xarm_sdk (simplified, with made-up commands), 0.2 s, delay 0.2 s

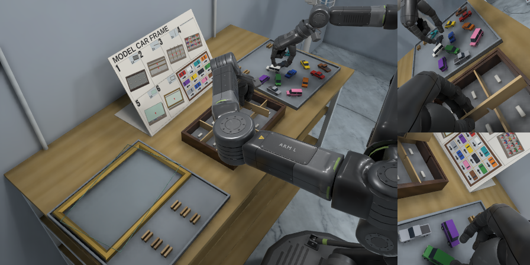R 461 -436 94, 0 0 -100, 90 43 0, 15, tips 15 25 124, 16 68 125, 6 44 74, -10 40 66, -22 39 59. L 489 -167 86, -1 0 -100, 12 99 0, 1, tips 15 -39 125, 24 -55 125, 7 -55 126, -10 -41 62, -21 -40 56. Base. Camera 129 701 868, 38 -60 -71, -85 -52 -1
right.set_servo_cartesian([461.0, -435.6, 93.9, 179.9, 0.0, 115.4])
right.set_gripper_position(136)
right.move_thumb(15.0, 25.4, 124.1)
right.move_index(15.6, 67.9, 124.8)
right.move_middle(6.1, 43.7, 74.3)
right.move_ring(-9.8, 40.3, 66.0)
right.move_little(-21.5, 39.5, 59.5)
left.set_servo_cartesian([489.2, -166.6, 86.4, 180.0, -0.4, 173.2])
left.set_gripper_position(8)
left.move_thumb(15.3, -38.9, 125.0)
left.move_index(23.9, -55.2, 125.3)
left.move_middle(6.7, -54.6, 126.0)
left.move_ring(-9.7, -41.1, 62.1)
left.move_little(-21.1, -39.6, 56.2)
base.move(0.0, 0.0, 0.0)

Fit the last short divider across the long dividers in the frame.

right.set_servo_cartesian([460.9, -435.5, 94.4, 179.9, 0.1, 115.4])
right.set_gripper_position(137)
right.move_thumb(15.2, 25.1, 124.2)
right.move_index(15.4, 68.1, 124.8)
right.move_middle(5.9, 43.6, 74.2)
right.move_ring(-9.8, 40.4, 65.4)
right.move_little(-21.1, 39.4, 58.8)
left.set_servo_cartesian([484.1, -197.6, 83.0, 180.1, 0.0, 173.3])
left.set_gripper_position(0)
left.move_thumb(16.3, -43.9, 124.0)
left.move_index(23.4, -53.0, 125.4)
left.move_middle(6.5, -52.1, 124.8)
left.move_ring(-9.8, -41.1, 61.7)
left.move_little(-21.1, -39.6, 55.8)
base.move(0.0, 0.1, 0.0)
